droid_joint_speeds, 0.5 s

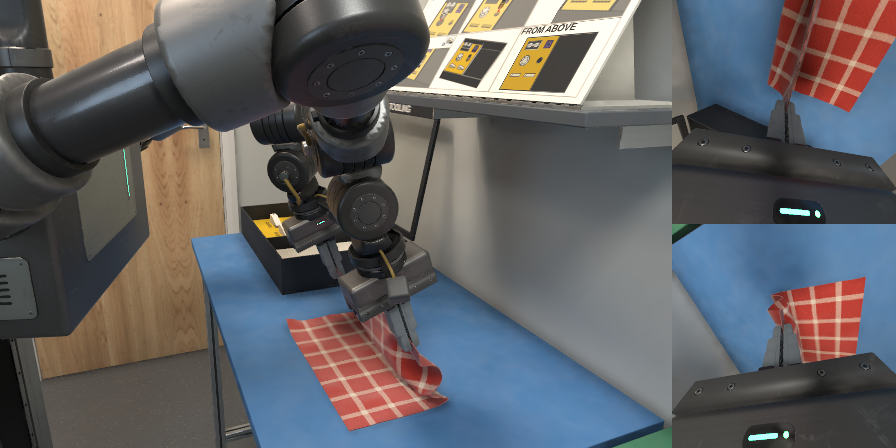R joints 115 19 -121 117 -56 -8 79, 533 -125 94, 34 10 -94, -90 -25 -35, 2. L joints 119 6 -121 128 -65 -7 -49, 463 122 94, 34 10 -94, -90 -25 -35, 2. Torso joints 644. Base. Camera 373 -690 434, 10 95 -30, 99 -11 1

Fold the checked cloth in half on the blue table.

[-0.17, 0.00, -0.12, 0.41, -0.02, -0.68, 0.31, 1.00, -0.15, -0.35, -0.09, 0.22, -0.12, -0.32, 0.59, 1.00, 0.000, 0.000, 0.000, 0.000]
